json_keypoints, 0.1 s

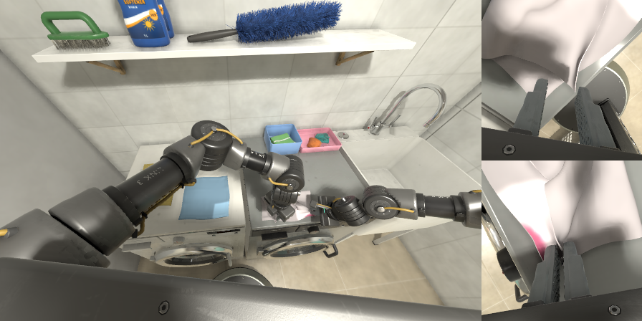R 441 -289 321, 36 19 -91, 93 4 38, 7. L 399 -114 354, 4 -3 -100, -77 -64 -1, 30. Base. Head 5 50. Camera 127 6 1008, 64 6 -77, 9 -100 0
{"right": {"points": [398.1, -312.4, 430.1, 429.2, -289.8, 315.6, 453.8, -288.7, 325.6]}, "left": {"points": [393.9, -110.5, 474.3, 379.2, -130.0, 354.2, 417.9, -98.0, 354.7]}, "base": [0.0, 0.0, 0.000], "head": [0.089, 0.871]}

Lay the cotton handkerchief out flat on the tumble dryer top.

{"right": {"points": [398.1, -312.5, 430.1, 429.3, -289.9, 315.7, 453.6, -288.8, 325.6]}, "left": {"points": [393.4, -126.3, 449.2, 378.1, -147.0, 329.3, 414.4, -112.3, 329.2]}}
